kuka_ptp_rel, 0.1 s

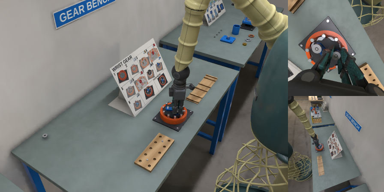R joints 138 -12 8 131 37 -7 144, 528 -112 81, 0 1 -100, -24 97 1, 22. Torso joints 736. Base. Camera 455 971 1019, 18 -76 -62, -98 -22 -1

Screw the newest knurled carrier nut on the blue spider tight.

PTP_REL {A1 -0.15, A2 0.05, A3 0.00, A4 -0.03, A5 0.12, A6 0.14, A7 0.09}
GRIP(36.9)
